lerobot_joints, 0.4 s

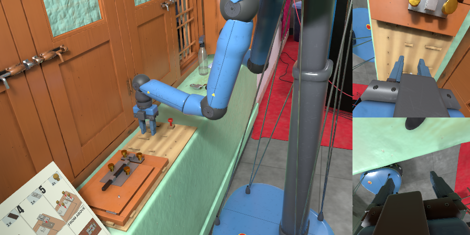R joints 42 9 103 0 -112 -41, 379 -481 133, 0 0 -100, 0 -100 0, 94. L joints -2 9 96 0 -106 97, 490 199 101, 0 0 -100, 100 9 0, 38. Torso joints 662. Base. Camera -230 1166 791, 45 -76 -47, -88 -47 -9
{"right_j1.pos": 41.6, "right_j2.pos": 8.7, "right_j3.pos": 103.1, "right_j4.pos": 0.0, "right_j5.pos": -111.7, "right_j6.pos": -41.5, "right_grip.pos": 100, "left_j1.pos": -2.5, "left_j2.pos": 9.3, "left_j3.pos": 96.5, "left_j4.pos": -0.3, "left_j5.pos": -105.8, "left_j6.pos": 97.3, "left_grip.pos": 40, "t1.pos": 661.9, "forward.pos": 0.0, "left.pos": 0.0, "turn_left.pos": 0.0}

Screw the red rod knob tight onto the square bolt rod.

{"right_j1.pos": 41.6, "right_j2.pos": 8.7, "right_j3.pos": 103.2, "right_j4.pos": 0.1, "right_j5.pos": -111.8, "right_j6.pos": -41.5, "right_grip.pos": 100, "left_j1.pos": -17.0, "left_j2.pos": 12.4, "left_j3.pos": 91.1, "left_j4.pos": 0.1, "left_j5.pos": -103.5, "left_j6.pos": 111.9, "left_grip.pos": 40, "t1.pos": 661.9, "forward.pos": -0.1, "left.pos": 0.0, "turn_left.pos": 0.0}
